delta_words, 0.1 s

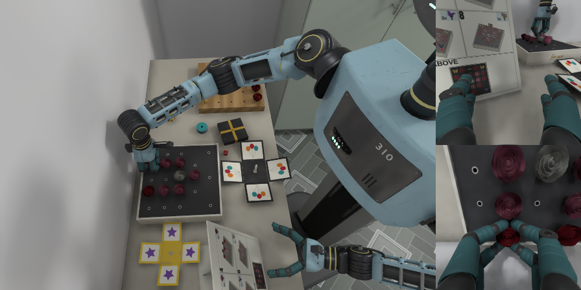R -230 805 426, 0 100 0, 5 0 -100, 2, tips 19 -7 128, 19 11 130, -19 6 128, -19 -12 130. L 162 827 153, -95 26 19, 20 0 98, 112, tips 19 66 131, 19 -66 131, -19 -66 131, -19 66 131. Base. Camera 1642, 0 85 53, 100 1 0

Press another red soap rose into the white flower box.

R right 1 down 4 near 1 close 2t500501500i500491496m500497499r500510496 L right 0 tipaway 0t500500500i500500500m500500500 B500500500
